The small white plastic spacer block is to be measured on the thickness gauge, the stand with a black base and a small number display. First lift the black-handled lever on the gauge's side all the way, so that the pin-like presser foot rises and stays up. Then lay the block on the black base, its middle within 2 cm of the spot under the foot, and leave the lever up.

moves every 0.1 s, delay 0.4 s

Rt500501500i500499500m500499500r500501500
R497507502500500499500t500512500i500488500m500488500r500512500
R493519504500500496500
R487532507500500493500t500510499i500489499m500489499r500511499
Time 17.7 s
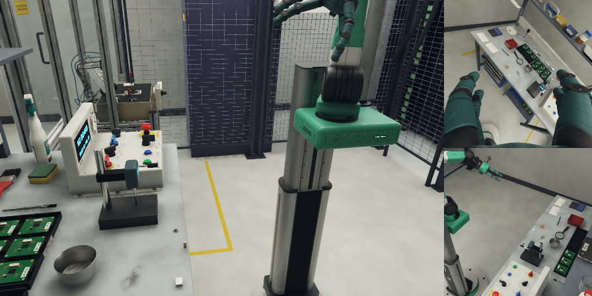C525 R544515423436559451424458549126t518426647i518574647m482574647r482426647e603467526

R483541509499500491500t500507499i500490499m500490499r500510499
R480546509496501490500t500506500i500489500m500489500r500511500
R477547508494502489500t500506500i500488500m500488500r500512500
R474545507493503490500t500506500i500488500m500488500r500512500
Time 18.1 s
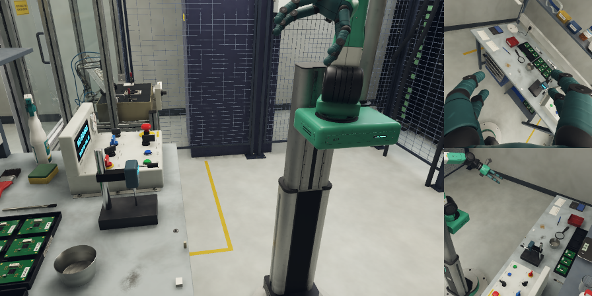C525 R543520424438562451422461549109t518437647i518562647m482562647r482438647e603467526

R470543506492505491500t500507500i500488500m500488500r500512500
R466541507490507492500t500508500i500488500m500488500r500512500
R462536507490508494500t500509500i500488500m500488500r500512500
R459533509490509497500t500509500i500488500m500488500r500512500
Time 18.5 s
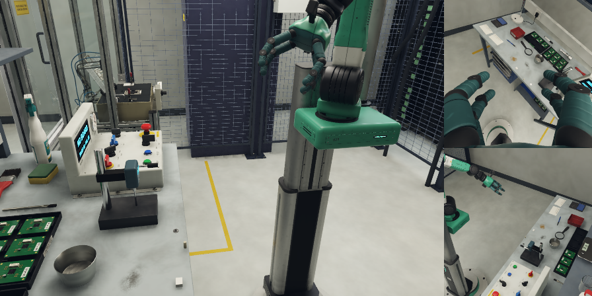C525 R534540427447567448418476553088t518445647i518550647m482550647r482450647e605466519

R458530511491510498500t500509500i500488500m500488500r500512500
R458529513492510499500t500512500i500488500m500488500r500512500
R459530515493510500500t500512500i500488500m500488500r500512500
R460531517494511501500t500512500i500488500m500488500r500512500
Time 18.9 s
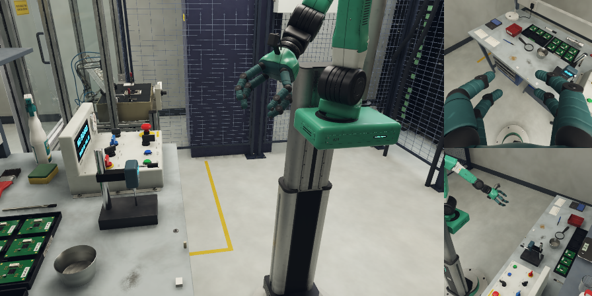C525 R519557430449565444422493563064t518455646i518535647m482535647r482465647e595466504

R461531518495511502500t500512500i500488500m500488500r500512500
R464531519496510503500t500512500i500495500m500495500r500505500
R466533520497510503500t500512500i500495500m500495500r500505500
R467535522498510503500t500506500i500498499m500498499r500502499
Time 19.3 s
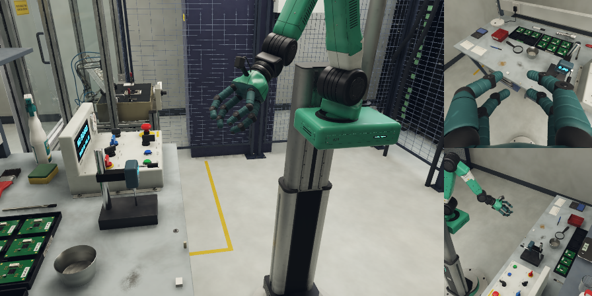C525 R501570436442559444432503574036t518469647i518521647m482521647r482479647e576469493

R470536523499510503500t500507497i500485494m500485494r500515494
R473537525500510503500t500504500i500499500m500499500r500502500
R476537526500509503500t500508497i500489496m500489496r500511496
R479538526501509502500t500515494i500482491m500481490r500519490
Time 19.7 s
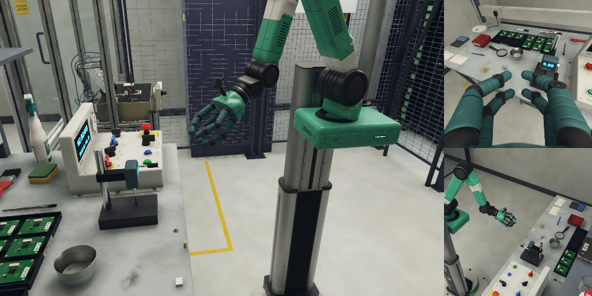C525 R485584444432554451444505583013t518484647i518513647m482513647r482487647e555478487

R482538525502508502500t500501500i500499500m500498500r500502500
R487532520502506502500t500497502i500508503m500505502r500495502
R491525516501505502500
R495514510501503501500r500496501
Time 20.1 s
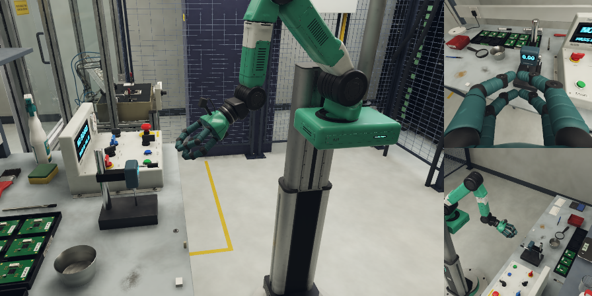C525 R473600456424551460456503590000t518491645i518504644m482506645r482494645e536491485

R499506504
R500501501500501500500
hold
hold
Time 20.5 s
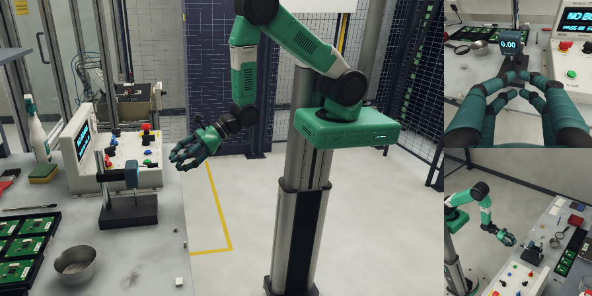C525 R468612464419550468464500593004t518489646i518510646m482510646r482491646e523504485

hold
R491507496t500504500i500496500m500496500r500504500
R481514492
R475518489t500504500i500495500m500495500r500505500
R474516489t500504500i500495500m500496500r500504500
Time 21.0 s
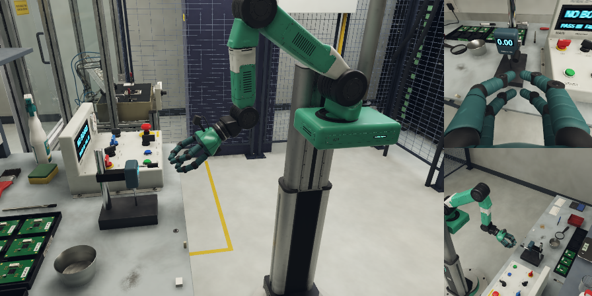C525 R468613465419550469465500594006t518489646i518511646m482510646r482489646e522506485

R479505491t500506498i500490496m500490496r500510496
R485493494t500517491i500476486m500476486r500524486
R492484497t500526484i500464474m500463474r500537474
R497481499t500528481i500461470m500461470r500539470
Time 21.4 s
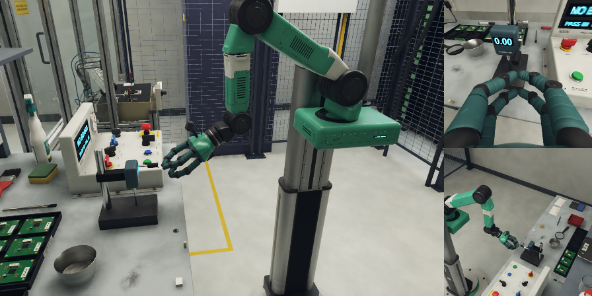C525 R461618462419550469465500593000t518493646i518508647m482507647r482492647e519511483

R498479500t500522487i500468479m500468479r500532479
R496480500t500517491i500475486m500475486r500525486
R494482499t500519489i500471482m500471482r500529482
R493485499t500522487i500468479m500468479r500533479
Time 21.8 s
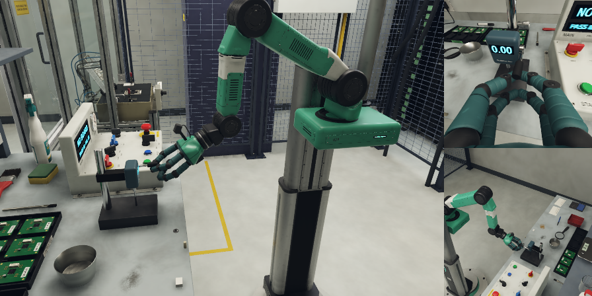C525 R454617459419550469465500593000t518495646i518505646m482505646r482495646e519511483

R493488499t500525485i500464475m500464475r500536475
R493491499t500527482i500462471m500462471r500539471
R496495499
hold
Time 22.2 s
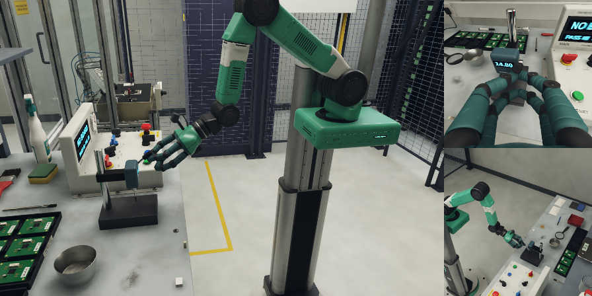C525 R453608459419550469465500594000t518495646i518505646m482505646r482495646e524504484

Rr500538471
hold
R499498499t500526483i500463472m500462472r500538472
R510500500t500514490i500476483m500476483r500524483
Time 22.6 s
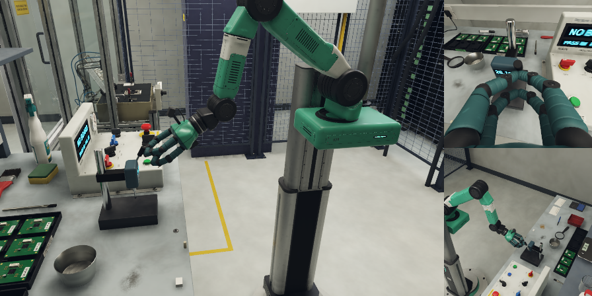C525 R451605458419551469465500594000t518496646i518505646m482505646r482495646e525502485

R522504499500501501500t500489499i500505497m500505497r500495497
R527511484500503500500t500477501i500527501m500528501r500473501
R523515465500504500500t500473502i500530503m500530502r500471502
R518517452501504500500t500479502i500525503
R515517450501504500500r500488500
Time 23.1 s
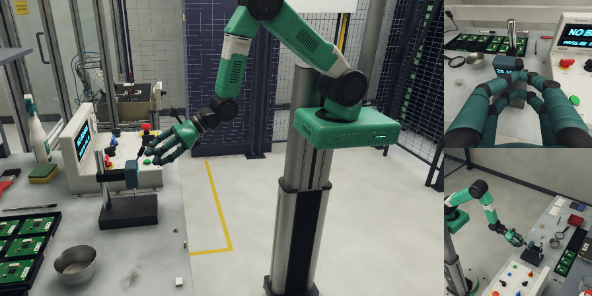C525 R453605458419550469465500594000t518495645i518505645m482505645r482495646e526501485

R514516451500504500500m500504500
R513516450500504500500r500498500
R513516449500504500500
R513517449500503499500
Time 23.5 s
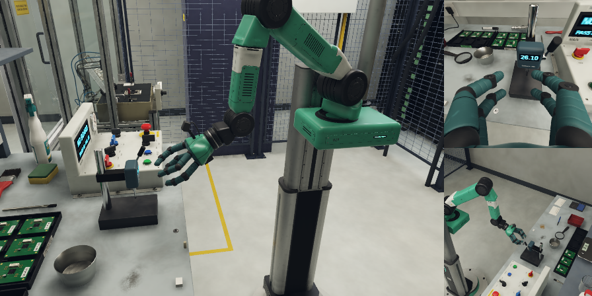C525 R462611443418550474470500595049t518467647i518532647m482533647r482468647e529505471

R513516450500503499500
R513516449500504500500
R513516450500504500500
R513516451500503500500
